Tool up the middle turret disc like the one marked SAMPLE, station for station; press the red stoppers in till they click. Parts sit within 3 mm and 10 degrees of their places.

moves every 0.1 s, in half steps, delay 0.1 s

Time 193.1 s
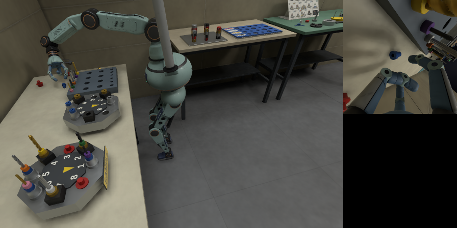C539 R316632512529571436529429436043t500528602i526515646m474515647e379556550

hold
hold
R502512496500496500500
R503524495500492500500
R503534495
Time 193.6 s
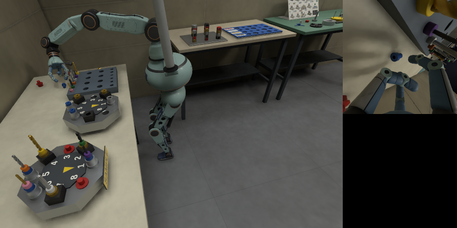C539 R316634512531571436531429436043t500528603i526515646m474515647e378557549

R501534498
R500530500
R499522502
R500514500
hold
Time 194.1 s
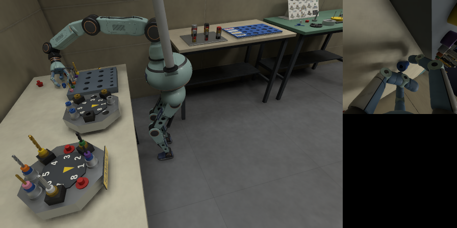C539 R317642511532571437532429437043t500528602i526515646m474515647e377564549

hold
hold
Ri491495500m508495500
Rm510494500
hold
hold
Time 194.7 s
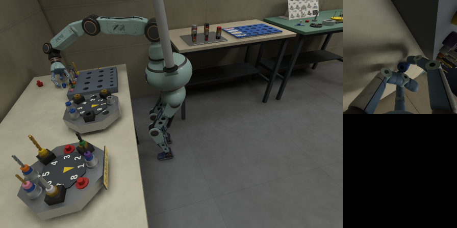C539 R317642511531571437532429437035t500528602i521512647m479512647e377564549

Ri496498500m503498499
Ri494497500m505498498
Ri493496499m506497497
Ri491496498m508496497
Ri490496496m509496496
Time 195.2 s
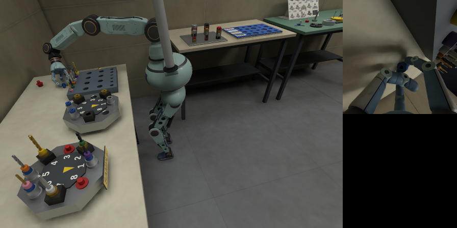C539 R317642511531571437532429437030t500528602i518510648m482510647e377564549

Ri490497495m511497496
hold
hold
R500498500
R500494500
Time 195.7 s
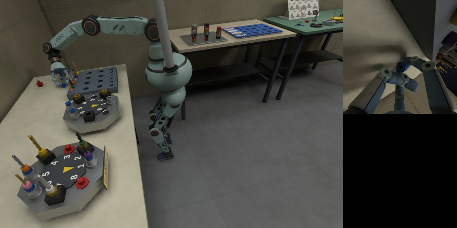C539 R317642511531571437532429437029t500528603i517509647m482509647e377564549

R500492500
R500488500
R500486500
R500482500
R500478500
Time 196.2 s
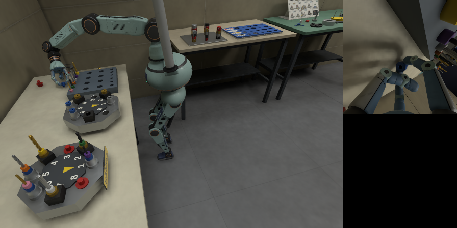C539 R317640511531571437532429437028t500528602i518508647m483508647e378562549

R500478500
R500486500
hold
hold
hold
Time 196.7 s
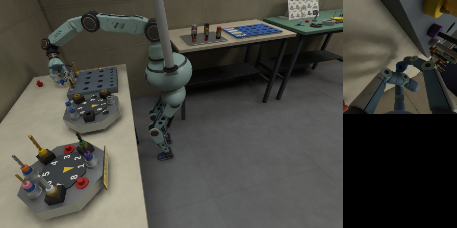C539 R317636511531571437532429437028t500528602i518508647m483508647e378559549

R503476499
R506450496
R517428486503500499500
R534422474507500499500
R552426460513502501500
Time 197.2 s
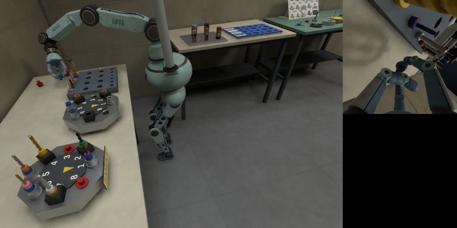C539 R319624509531572438531430436028t500528603i518508647m483508647e380550548

R566440449519502502500
R573454443524504500500
R576464441527504499500
R577474439530506501500
R580480438532506502500
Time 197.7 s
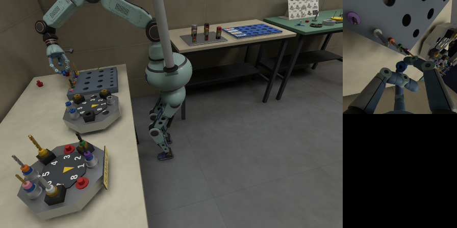C539 R338611495528583452529445422028t500528602i518508647m483508647e395521538

R580484438534508503500
R579488435538510504500
R580488436538510504500
R581488434540510505500
R579490435539510507500
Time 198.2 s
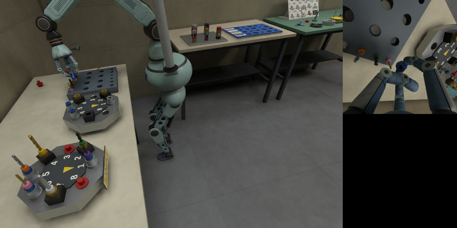C539 R357608480522595477524472407028t500528602i518508647m483508647e412505526

R579490435539510507500
R580492436539512507500
R581492434538512509500
R581492434537510511500
R580492433537510511500
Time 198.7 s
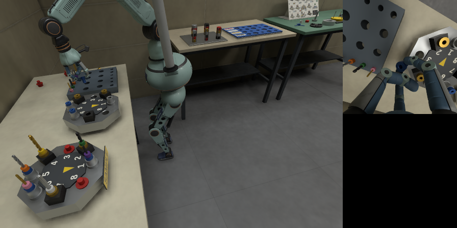C539 R381606461513598514514512402028t500528602i518508647m483508647e424503511

R580492436535510510500
R580494438531510510500
R580496436528510511500
R580498436528508511500
R580502436524506509500
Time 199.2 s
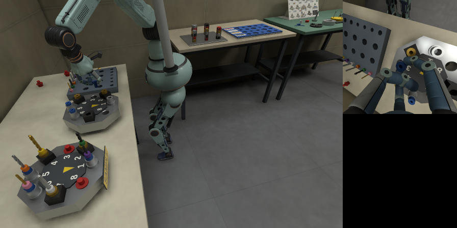C539 R402604445506591542502542409028t500528603i518508647m483508647e432510493

R576506441521506507500
R559514454514504504500
R539520468508502502500
R518518484
R506514496
